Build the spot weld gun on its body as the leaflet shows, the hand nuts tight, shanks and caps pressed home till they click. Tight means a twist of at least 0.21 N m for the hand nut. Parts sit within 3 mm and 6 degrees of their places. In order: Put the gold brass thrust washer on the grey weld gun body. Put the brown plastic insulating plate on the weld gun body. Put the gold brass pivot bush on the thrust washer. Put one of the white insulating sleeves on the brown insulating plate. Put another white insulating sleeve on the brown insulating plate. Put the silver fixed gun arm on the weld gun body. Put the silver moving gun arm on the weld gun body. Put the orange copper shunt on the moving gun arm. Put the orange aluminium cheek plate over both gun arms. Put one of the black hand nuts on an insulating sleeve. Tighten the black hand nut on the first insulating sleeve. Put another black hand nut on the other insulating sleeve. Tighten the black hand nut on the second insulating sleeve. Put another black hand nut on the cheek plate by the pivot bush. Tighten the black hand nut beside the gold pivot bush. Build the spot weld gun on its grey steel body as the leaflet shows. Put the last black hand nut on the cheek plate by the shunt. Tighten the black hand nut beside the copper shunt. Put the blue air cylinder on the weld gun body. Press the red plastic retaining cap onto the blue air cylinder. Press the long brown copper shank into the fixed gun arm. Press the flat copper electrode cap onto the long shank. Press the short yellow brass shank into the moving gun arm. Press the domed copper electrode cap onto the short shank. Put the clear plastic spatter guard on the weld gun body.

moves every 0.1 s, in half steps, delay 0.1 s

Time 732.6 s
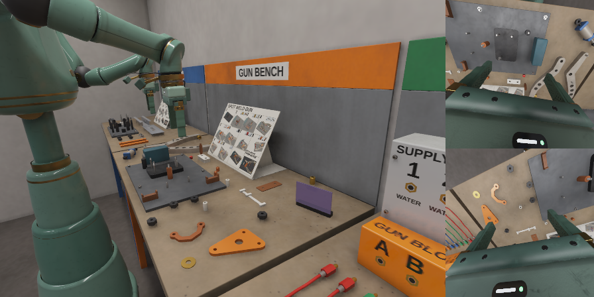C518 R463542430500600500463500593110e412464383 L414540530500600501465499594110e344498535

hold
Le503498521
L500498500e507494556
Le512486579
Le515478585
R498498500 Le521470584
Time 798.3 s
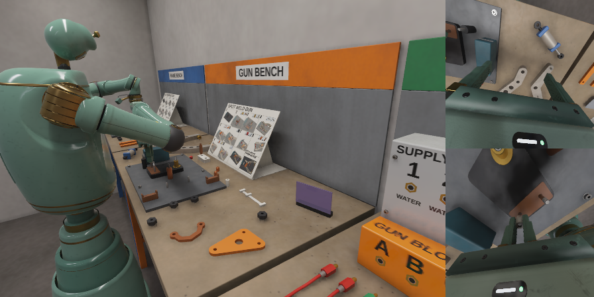C518 R409595517500600500497500400014e450554457 L383565571499600501453499588110e320516604

R500510498
R500510498e492516497
R498510498
R498510498
R500510498
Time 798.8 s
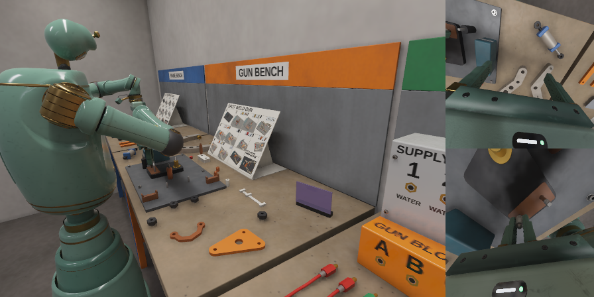C518 R409597517500600500498500400014e448557457 L383565571499600501453499588110e320516604

R500512498
R500510498
R500510498
R500508498
hold
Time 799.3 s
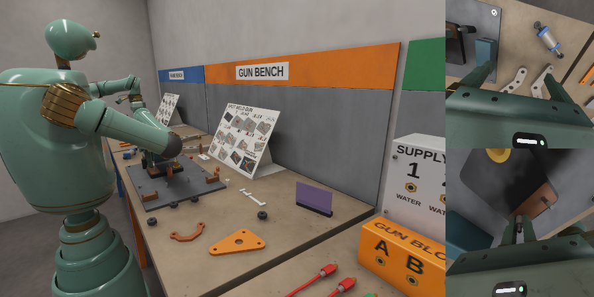C518 R409600517500600500498500400014e448559456 L383565571499600501453499588110e320516604

hold
R500500500
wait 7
R500500500500500500515
R500500500500500500512
hold
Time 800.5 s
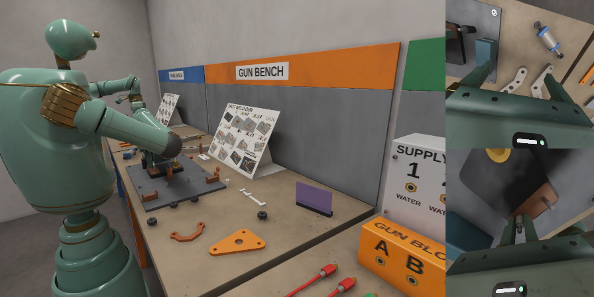C518 R409600517500600500497500400026e447559456 L383565571499600501453499588110e320516604

hold
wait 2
R498478498
R499454496
R505434495
R516428490500506500514
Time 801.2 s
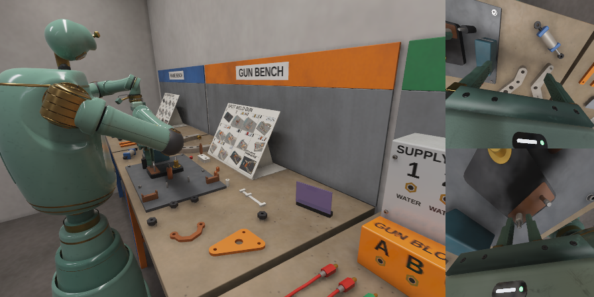C518 R409594516500600500498500400026e451551458 L383565571499600501453499588110e320516604

R546444477500528500500e540448476
R573468463500550500500e543464446
R581486458498564500500e541472434
R577492461498572500500e535474435
R573498463500574500500e528478436
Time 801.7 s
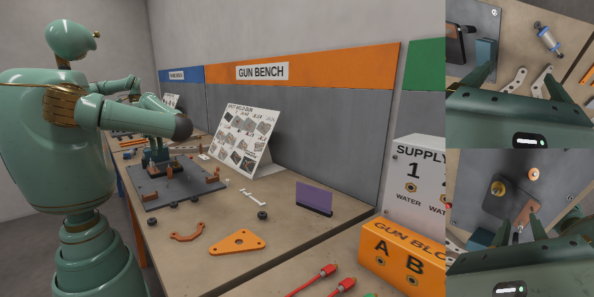C518 R425583509501600500460500408040e462541445 L384564571499600501453499588110e320516604

R573502463500576500500e524482435
R575504463500576500500e518484438
R574506465500574500500e513486441
R572506467500574500500e510486447
R572506467498574500500e508488451
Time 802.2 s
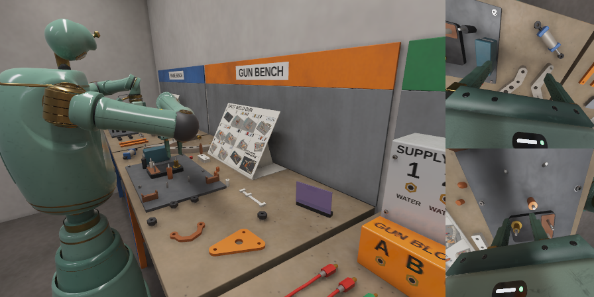C518 R445584500500600500410500457040e467537429 L384564571499600501453499588110e320516604

R574506465498574500500
R572506465500576500500
R572506465500574500500
R572504465500574500500
R572506465500574498500
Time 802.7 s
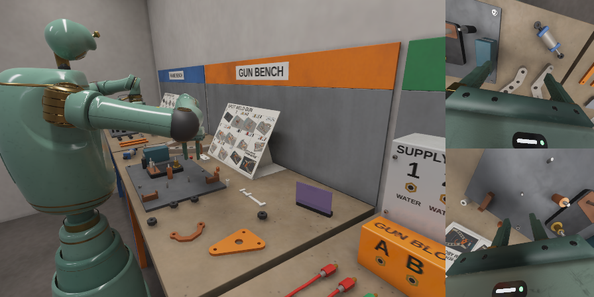C518 R466586490499600499403500526040e468533417 L383565571499600501453499588110e320516604

R574508465500574498500
R573508463500574500500
R571508463500574500500e498498475
R575514461500568500500
R577522459500560498500
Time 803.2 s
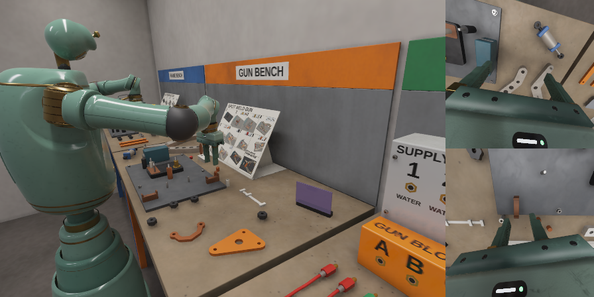C518 R486588481499600500442500582040e468532410 L383565571499600501453499588110e320516604

R559530471500538498500
R535536483500516498500
R513538494
R502534498
R500520500
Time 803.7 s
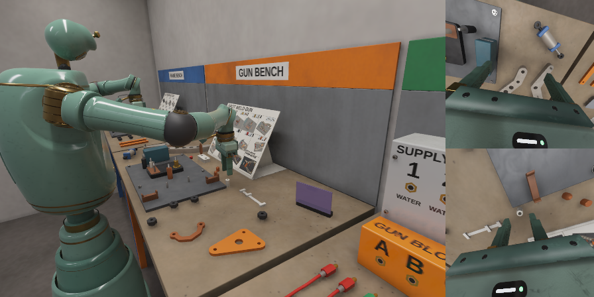C518 R497597475500600500464500593040e467536409 L383565571499600501453499588110e320516604

hold
hold
hold
hold
R498514500
R496528499500500502500
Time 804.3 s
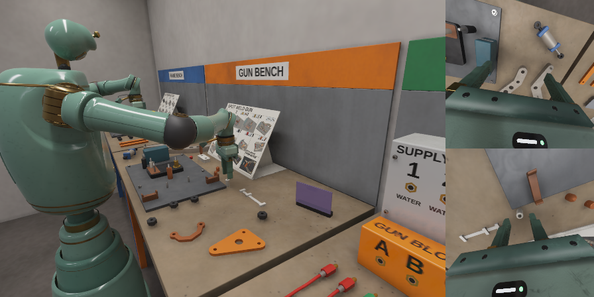C518 R497599475500600500463500593040e466537409 L384565571499600501453499588110e320516604

R496534499
R500532500
R500524500
R498516498
hold
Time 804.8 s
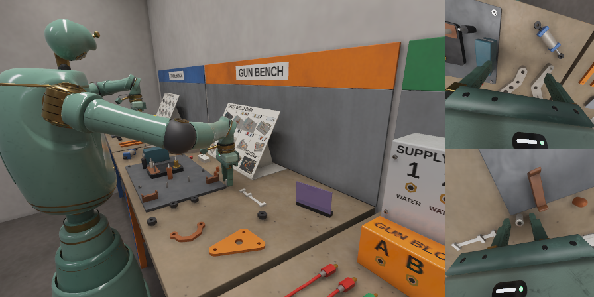C518 R497607475499600500463500593040e465540411 L384565571499600501453499588110e320516604

R498502500
hold
R500500500500500500460
hold
hold
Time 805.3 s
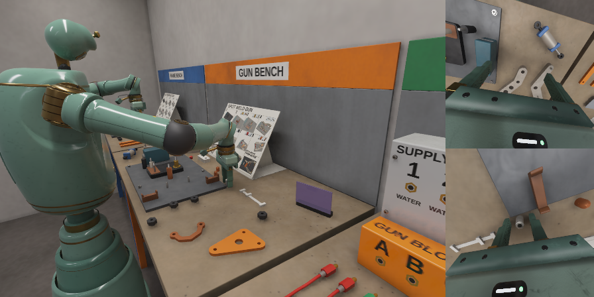C518 R497608475499600500463500593014e465541411 L384565571499600501453499588110e320516604

hold
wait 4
R498474500
R494446501500498500500
R478426509500490500500
R457422516500480500500
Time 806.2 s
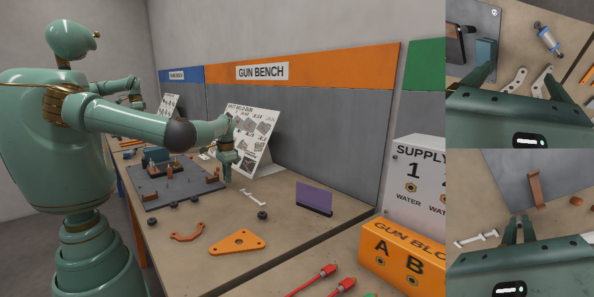C518 R496601475499600500462500593014e466536409 L384565571499600501453499588110e320516604

R433430524500468500500
R419446528498460502500
R410460530498456502500
R408468534500456502500
R403476537500454502500
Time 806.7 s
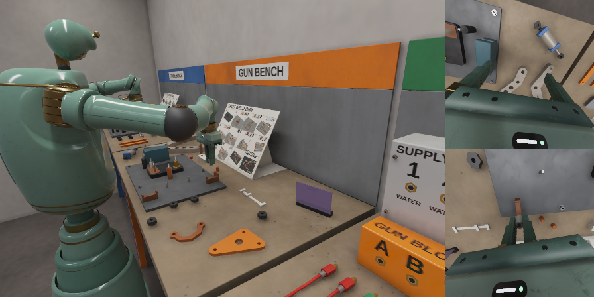C518 R476586482500600500434500575014e468530411 L383565571499600501453499588110e320516604

R401480537500454500500
R399484537500456500500
R399484535500456502500
R400486533500456502500e499502559
R402486533500456502500
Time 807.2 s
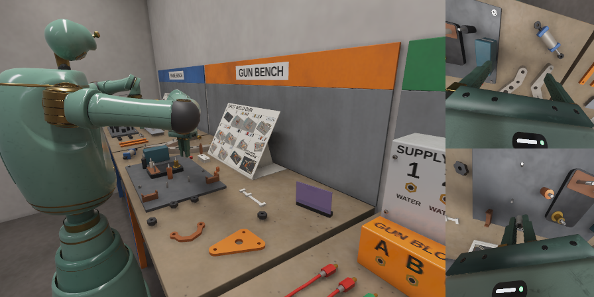C518 R450581492500600499409501542014e469528424 L383565571499600501453499588110e320516604

R401488535500456500500
R401490535500458500500
R403494535500466502500
R410504530500474502500e480512576
R438518521502484500500
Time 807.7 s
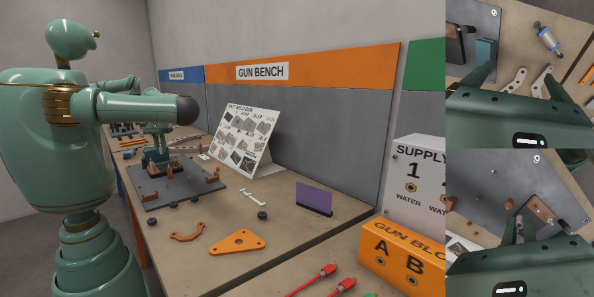C518 R423579501501600499400501507014e465528445 L383565571499600501453499588110e320516604

R468530511
R489534504
R498534500
R500520498
hold
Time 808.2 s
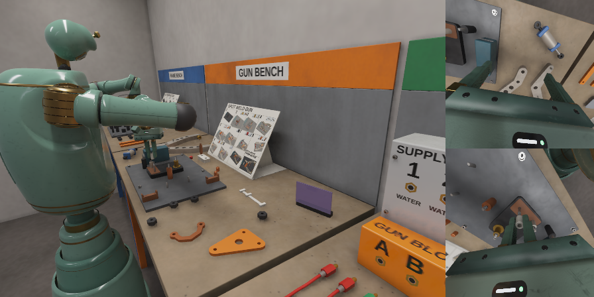C518 R417587504500600499400500502014e463535448 L384565571499600501453499588110e320516604

hold
hold
hold
R500500500
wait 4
R500500500498500502500
R502502502
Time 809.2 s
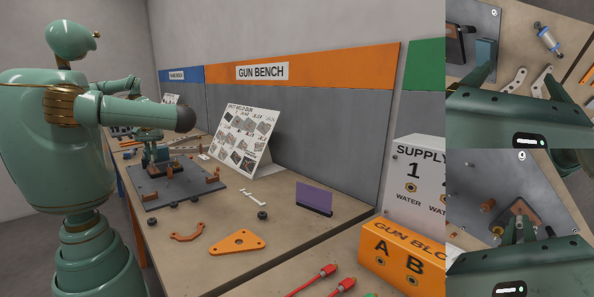C518 R417587504500600499400500502014e463535448 L383565571499600501453499588110e320516604

R502504502
R500506500
R500508500
R500510500
R500510500
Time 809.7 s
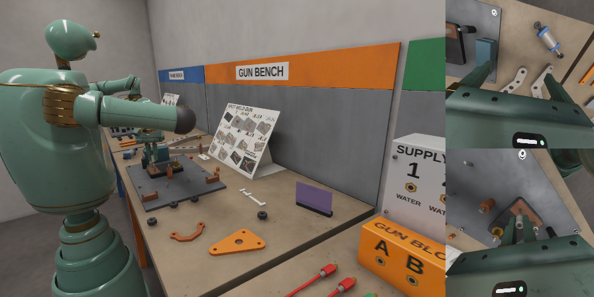C518 R417589504500600499400500502014e463536448 L383564571499600501453499588110e320516604

R500512500
R500510500
R500510498
R500510498
R500510500
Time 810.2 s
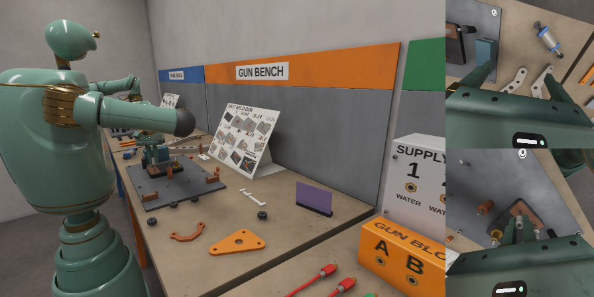C518 R417591504500600499400500502014e462538447 L383565571499600501453499588110e320516604

R500510500
R500512500
R500512500
R500510500e494516497
R500508500
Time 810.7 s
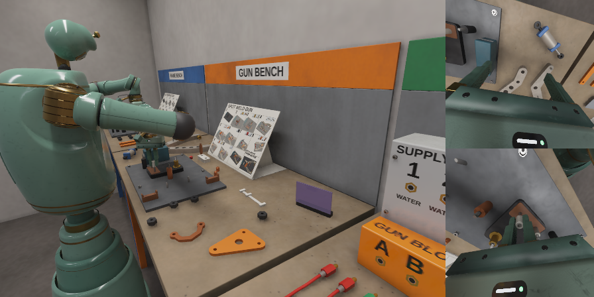C518 R417595504500600499400500502014e461542446 L383564571499600501453499588110e320516604

R500508500
R500510500
R498510498
R498510498
R498510500
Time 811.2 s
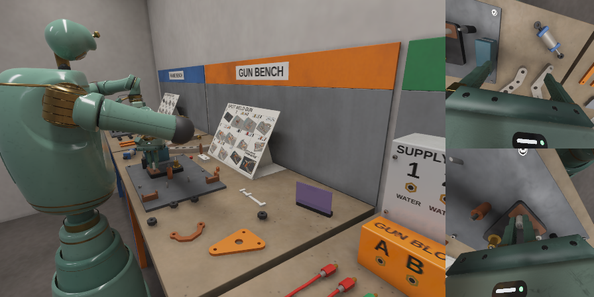C518 R417598504500600499400500502014e461544446 L384565571499600501453499588110e320516604

R500510500
R500510500
R500512498
R500510498
hold
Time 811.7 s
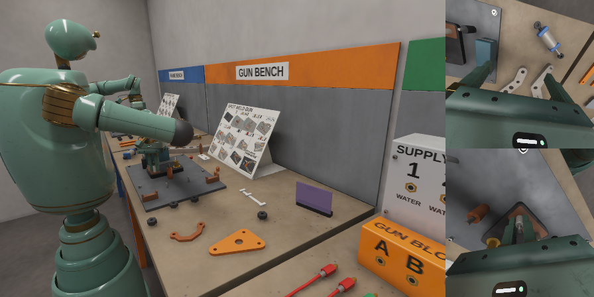C518 R417600504500600499400500502014e460546445 L383564571499600501453499588110e320516604

hold
R500500500
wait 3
R500500500500500500515
R500500500500500500512
hold
hold
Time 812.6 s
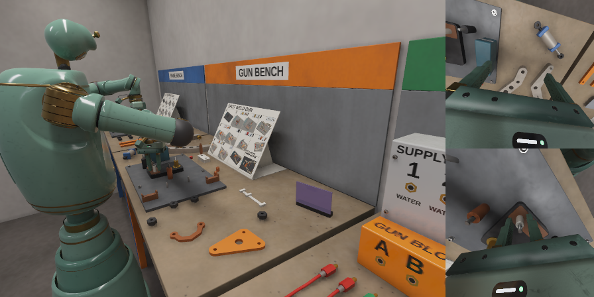C518 R417600504500600499400500502026e460546445 L384565571499600501453499588110e320516604

hold
hold
R500476498 L523508508500502500466
R498452498 L548520518500508500500
R500434498 L569530525500518500500
R506430491 L581534529500526500500
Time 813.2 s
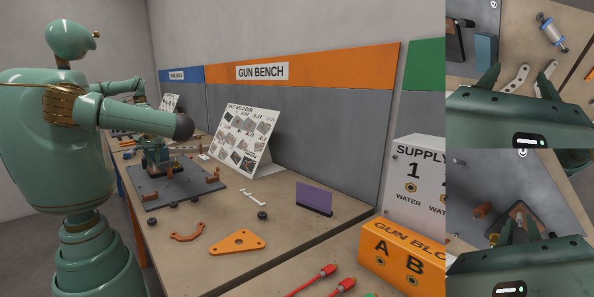C518 R417592504500600499400500502026e462538447 L392568574499600501459499591076e328518605

R526442462e522460461 L586536530500530498500
R552464429 L589538528500532498500
R565482411 L591538528500534498500
R567490409 L590536532502534498500
R565494409e504500373 L587540536502534498500
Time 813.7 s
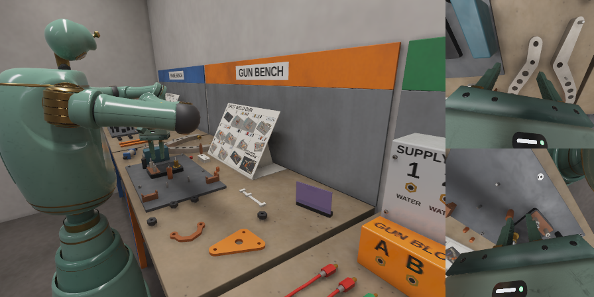C518 R430582486500600499400500502026e468531425 L416578583499600501487499599076e347525603

R563498407e492504371 L586542536500534498500
R562502402e480500369 L582546531500530498500
R558502400e470494370 L575548524503524496500
R552502399e457494372 L550548516503516496500
R548502398 L525544508
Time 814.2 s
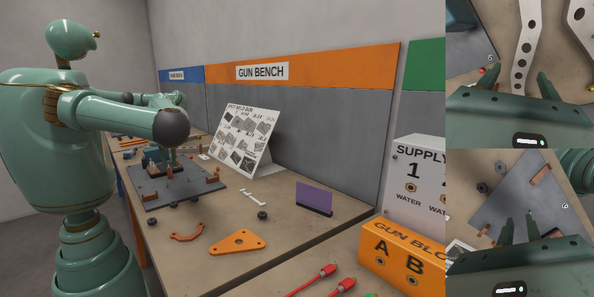C518 R445582464499600500400500502026e465531397 L435590590499600501511499599076e362532598

R541502395 L509538506
R535502392 L504534503
R532502390500500498500 L502520500
R530502389
R523502390 L498500500
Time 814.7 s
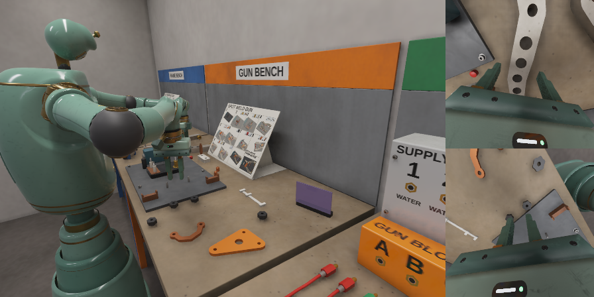C518 R457583433500600500400500502026e442522361 L437598591500600501512499599076e365537595

R519502392
R519500394
R520500396
R516500411e437472476
R510500435
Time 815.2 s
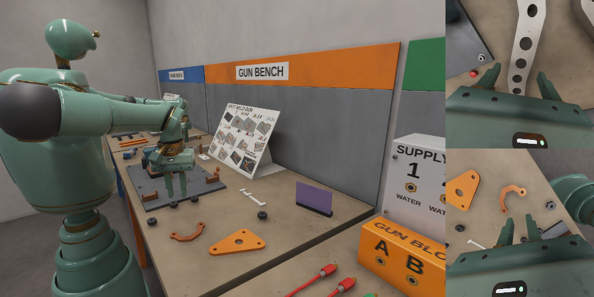C518 R462583405500600500400500502026e420510348 L437598591500600501512498599076e365537595

R506500464
R502500488
hold
hold
hold
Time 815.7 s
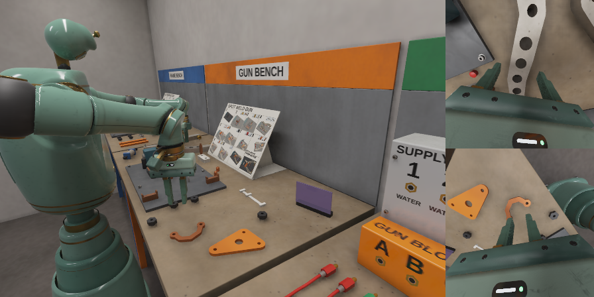C518 R463583401500600500400500502026e417509347 L437598591500600501512498599076e365537595

hold
L498514502
L498532502
L498542500
L498540500
L498530500500500500500
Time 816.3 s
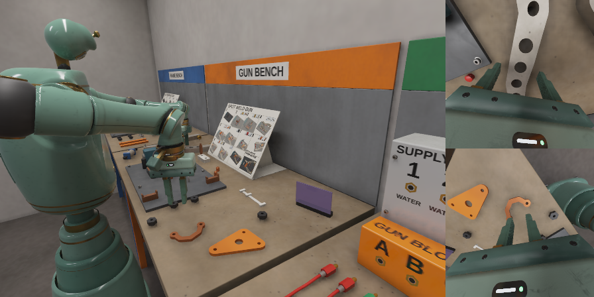C518 R463583401500600499400500502026e417509347 L437605592500600501512499599076e365541594

L498518500
L498508500
hold
hold
L500498500500500500460
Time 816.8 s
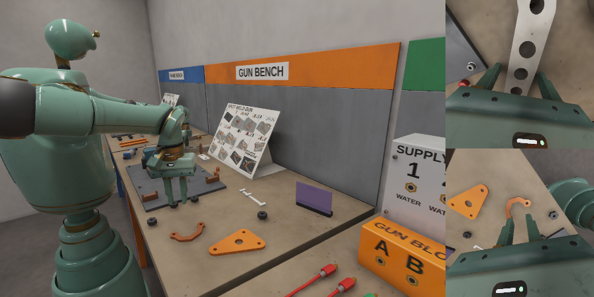C518 R463583401500600499400500502026e417509347 L437609592500600501512499599076e365542593

L500498500500500500460
L500500500500500500460
L500500500500500500460
L500500500500500500490
L500500500500500500490
L500500500500500500490
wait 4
L500474500
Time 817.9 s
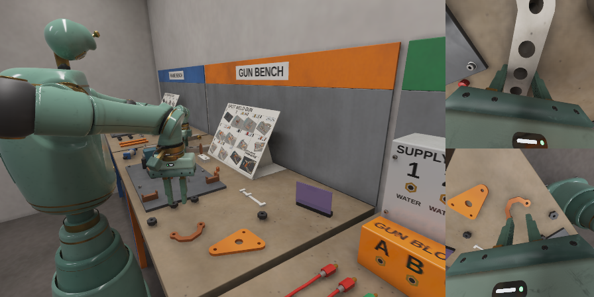C518 R463583401500600499400500502026e417509347 L437609592500600501512499599047e365542593

L500444500
L504412501500504500500
L505392497500510498500
L503388492500516498500
L500394488500518498500
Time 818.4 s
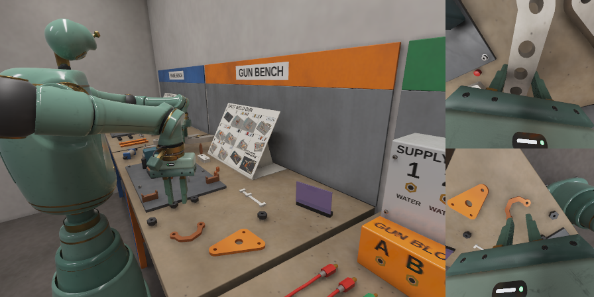C518 R463583401500600499400500502026e417509347 L437589591499600501519499598047e365532596

L496400477500524498500
L491402464500528498500
L490410450500528498500
L488418437500528498500
L487432425500528498500
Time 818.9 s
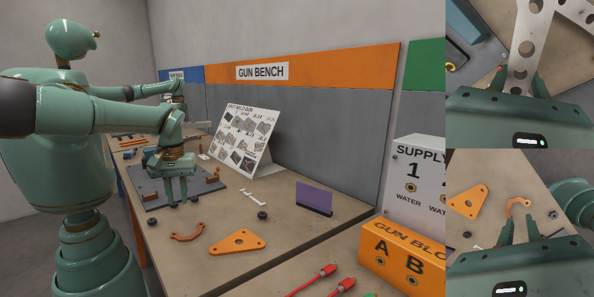C518 R463583401500600499400500502026e417509347 L434567581500600501542499591047e365521598

L485446415498528498500
L484460408498528500500
L484470408500530500500
L484478408500530498500
L482482406498530498500
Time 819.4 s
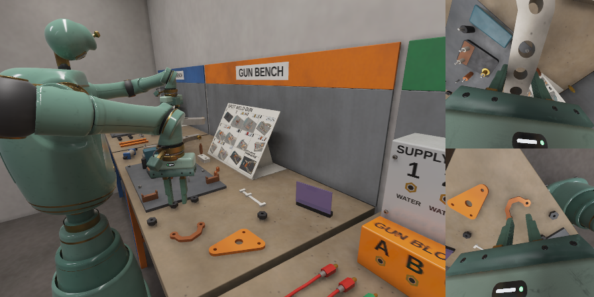C518 R463583401500600499400500502026e417509347 L431559560500600501562499579047e369516596

L483484404500528500500
L483488402500528500500
L483492402500528500500
L485492404500528500500e548502465
L485490404498528500500e551504457
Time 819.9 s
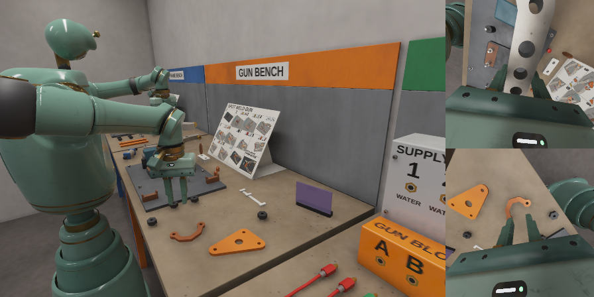C518 R463583401500600499400500502026e417509347 L427558532500600501582499558047e383514587

L487492405498530500500e552496451
L486494407500528498500
L486494409500528498500
L486496411498528500500
L483502412498528500500
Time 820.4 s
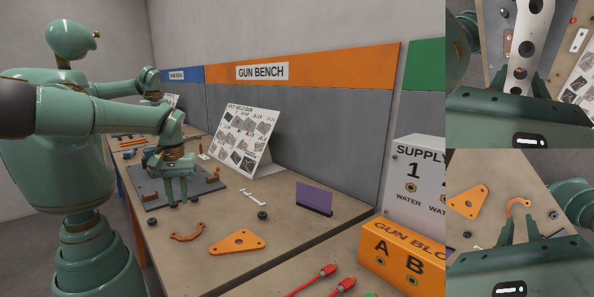C518 R463583401500600499400500502026e417509347 L424558507501600501594499533047e396513573

L483512412500528500500e543520434
L484520410500528498500e542530426
L485534417498524498500e533536432
L485548427498522500500e524544439
L488562446500518500500
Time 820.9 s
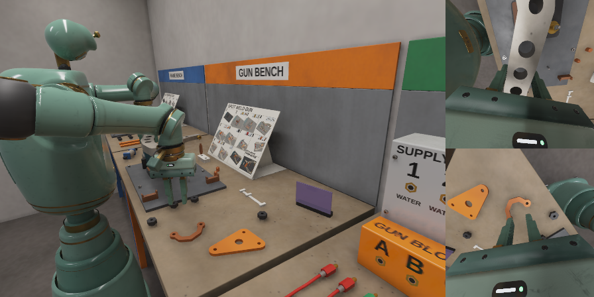C518 R463583401500600499400500502026e417509347 L421566486501600500599499512047e405519558

L492572462500512500500
L496566477498506500500
L498552490
L498538500
L500530502e492534499
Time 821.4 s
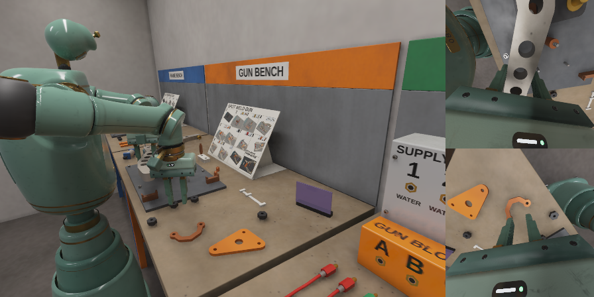C518 R463583401500600499400500502026e417509347 L419584479501600499600499503047e406534550

L500514502e494522499
Le498506500
hold
L498494500
hold
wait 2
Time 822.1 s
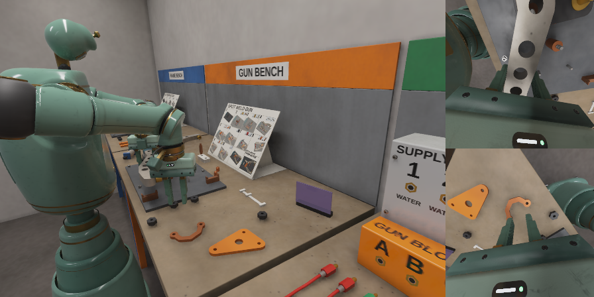C518 R463583401500600499400500502026e417509347 L419587479501600499600499504047e405540549

L498494500502500498500
L498496498502502498500
hold
L498496498
L498498500
L498502500
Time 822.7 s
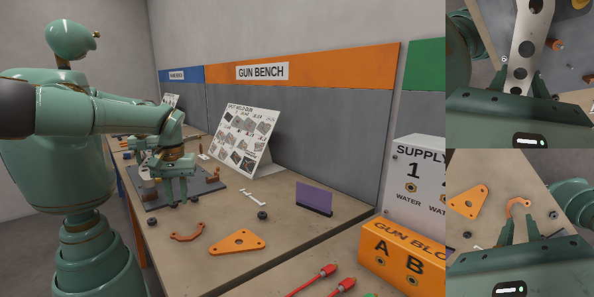C518 R463583401500600499400500502026e417509347 L419588479502600501600498503047e405540549

L500504500
L500504500
L500504502
L500504502
L498504500
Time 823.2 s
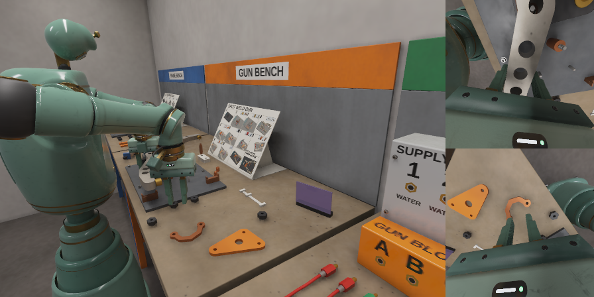C518 R463583401500600499400500502026e417509347 L419591479502600500600498503047e404542549

L498504498
L500502498
L500502500
L500502500
L498504500
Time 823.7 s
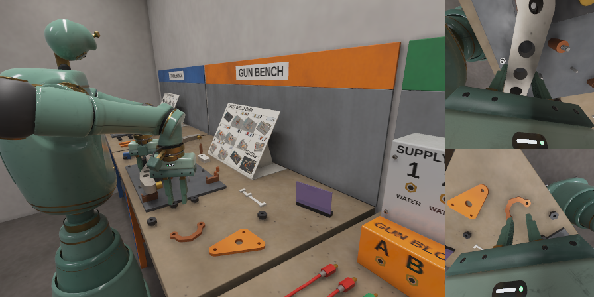C518 R463583401500600499400500502026e417509347 L420593479501600501600499503047e404544548

L498504500
L498504500
L498504500
L498504500
L500504502
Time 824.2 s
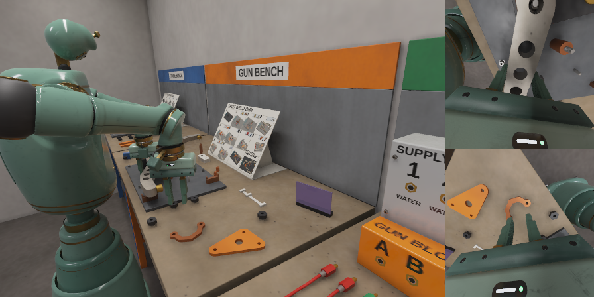C518 R463583401500600499400500502026e417509347 L419596478502600500600498503047e403547548

L500504502
L500504500
L498504500
L498504500
L500504500
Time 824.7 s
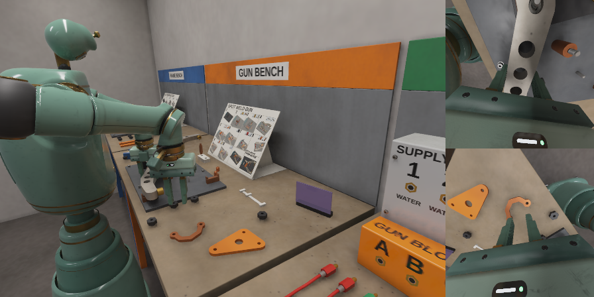C518 R463583401500600499400500502026e417509347 L419599479502600500600498503047e402549548

L500504502
L500504502502500500500
L500506502
L500494500500500500500
hold
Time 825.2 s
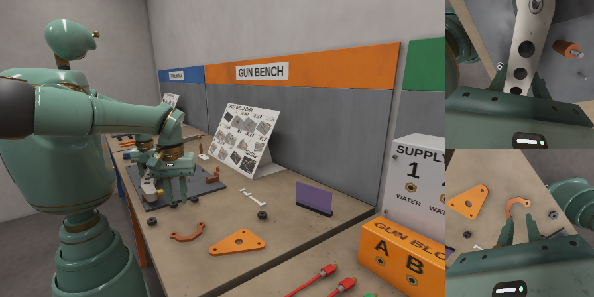C518 R463583401500600499400500502026e417509347 L420600479501600500600499503047e401549548

hold
hold
hold
hold
L498500502502500500514
L498500502502500500512
